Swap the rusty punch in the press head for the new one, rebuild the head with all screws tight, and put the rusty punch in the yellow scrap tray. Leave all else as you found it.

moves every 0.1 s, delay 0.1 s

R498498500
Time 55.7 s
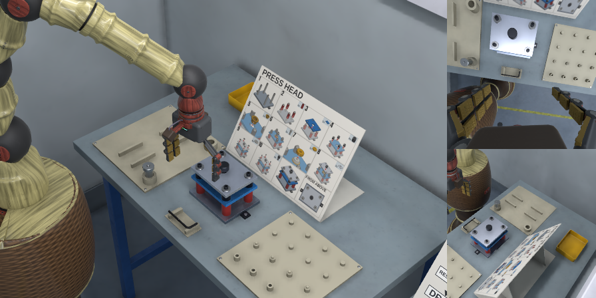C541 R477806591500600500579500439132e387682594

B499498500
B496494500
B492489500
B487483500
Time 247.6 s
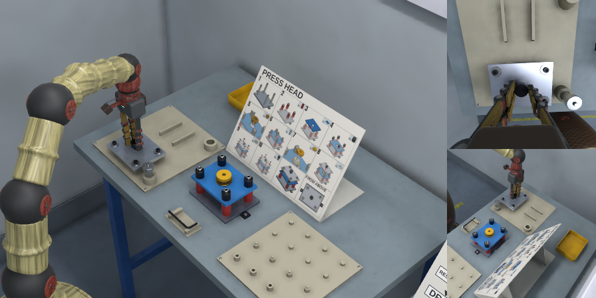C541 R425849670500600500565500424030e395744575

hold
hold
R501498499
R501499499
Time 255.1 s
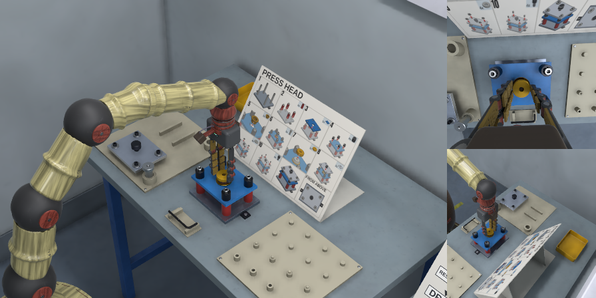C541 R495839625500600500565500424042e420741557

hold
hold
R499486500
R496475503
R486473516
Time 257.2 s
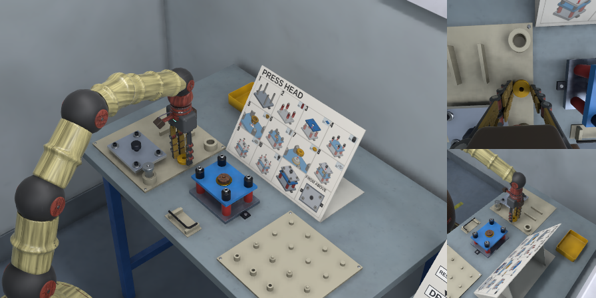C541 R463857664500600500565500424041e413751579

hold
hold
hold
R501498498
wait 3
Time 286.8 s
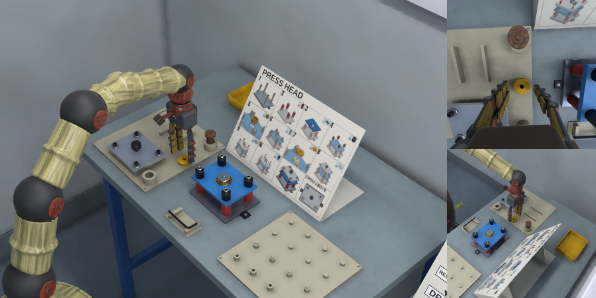C541 R463854664500600500565500424059e413750578

R501510497
R501507498
hold
hold
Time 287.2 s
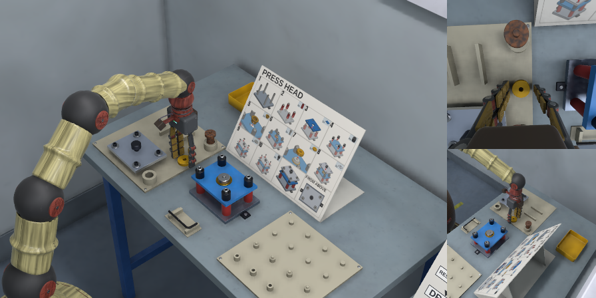C541 R464859663500600500565500424059e413751578

R500497499501500500479
hold
hold
hold
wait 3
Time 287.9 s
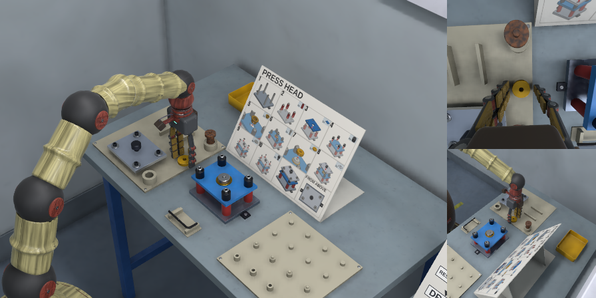C541 R464858663500600500565501424059e413751578

hold
hold
hold
hold
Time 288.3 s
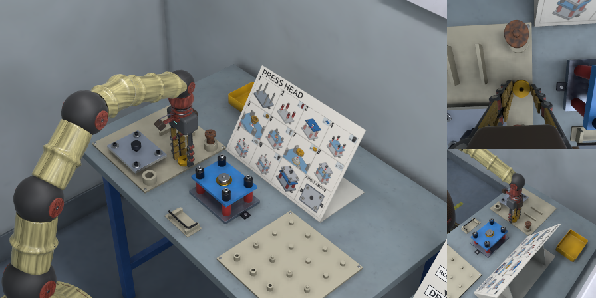C541 R464858663500600500565501424042e413751578

hold
R500499498500500500495
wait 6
R500486499
R500473498
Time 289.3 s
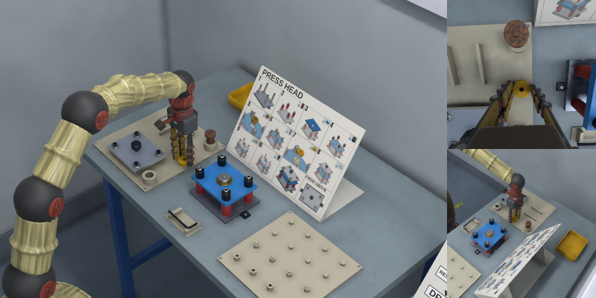C541 R464858663500600501565501424041e413751578

R502458496
R505452492
R512450485
R519457476
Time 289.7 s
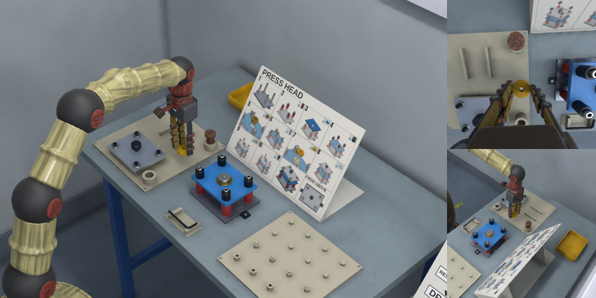C541 R464843662500600501565501424041e411747574

R525469468
R530479462
R532489459
R533495458
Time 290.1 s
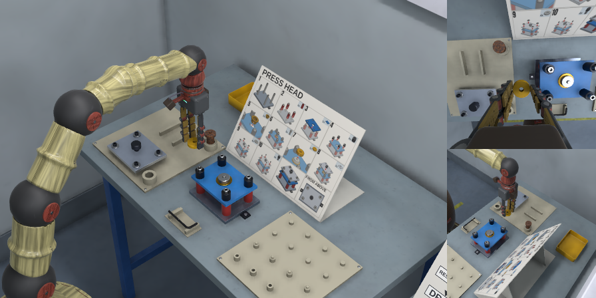C541 R475829649499600501565501424041e413742566

R533500458
R532504459
R527508465
R520512472
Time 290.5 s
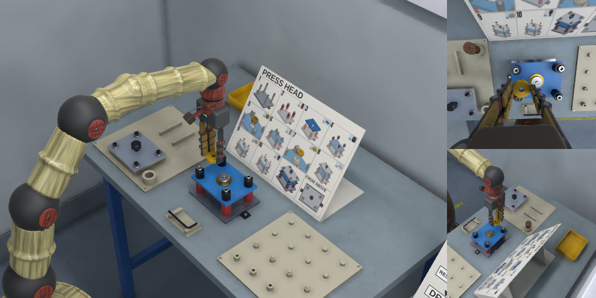C541 R489830632499600501565501424041e417740558

R511514485
R503513495
R499507500
R498501500
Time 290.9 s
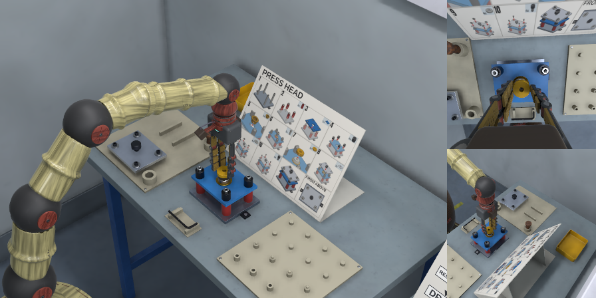C541 R496836625499600500565501424041e420741556

hold
hold
hold
hold
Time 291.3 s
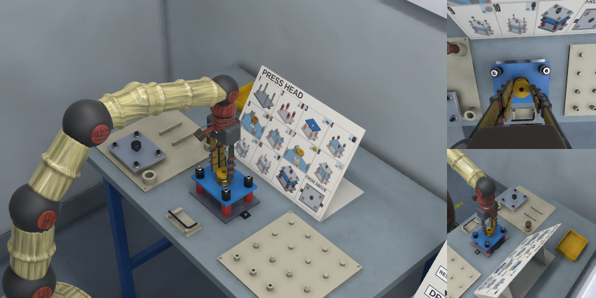C541 R495836625500600500565500424041e419741556

hold
R499499500
hold
hold
R499498499
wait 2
R499499499
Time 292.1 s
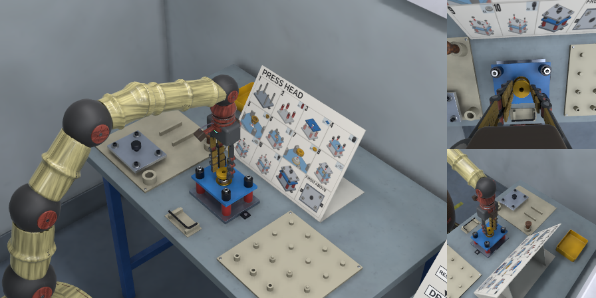C541 R495836625500600500565500424041e419741556

R500501500
R500502500
R499503499
R499502499
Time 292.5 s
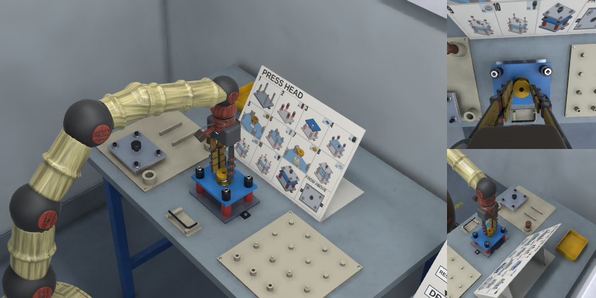C541 R495838625500600500565500424041e420742557

R499502499
R500502499
R500502499
hold
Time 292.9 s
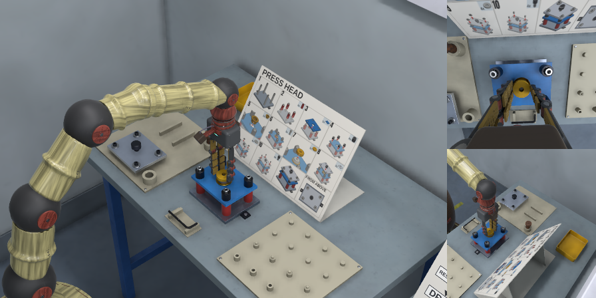C541 R495839625500600500565501424041e420742557

hold
R500499499
hold
hold
hold
R499498499
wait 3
R500499499500500500517
hold
R500500499
